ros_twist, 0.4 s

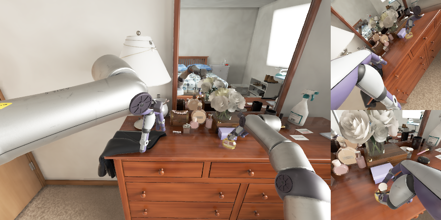R 789 -233 89, 23 51 -83, 87 -49 -6, 6, tips 16 30 136, 24 73 138, 5 31 79, -11 28 71. L 446 127 280, 0 0 -100, -98 22 0, 106, tips 17 12 136, 28 -115 137, 6 -116 138, -18 -116 134. Camera 61 16 561, 89 16 -42, 17 -98 0

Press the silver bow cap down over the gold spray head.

right_twist: {linear: {x: 0.000, y: -0.007, z: 0.000}, angular: {x: 0.00, y: 0.00, z: 0.00}}
right_gripper: {position: 0.000}
right_thumb: {thumb_x: 0.000, thumb_y: 0.000, thumb_z: 0.000}
right_index: {index_x: 0.000, index_y: 0.000, index_z: 0.000}
right_middle: {middle_x: 0.000, middle_y: 0.000, middle_z: 0.000}
right_ring: {ring_x: 0.000, ring_y: 0.000, ring_z: 0.000}
left_twist: {linear: {x: 0.000, y: 0.000, z: 0.000}, angular: {x: 0.00, y: 0.00, z: 0.00}}
left_gripper: {position: 0.106}
left_thumb: {thumb_x: 0.000, thumb_y: 0.000, thumb_z: 0.000}
left_index: {index_x: 0.000, index_y: 0.000, index_z: 0.000}
left_middle: {middle_x: 0.000, middle_y: 0.000, middle_z: 0.000}
left_ring: {ring_x: 0.000, ring_y: 0.000, ring_z: 0.000}
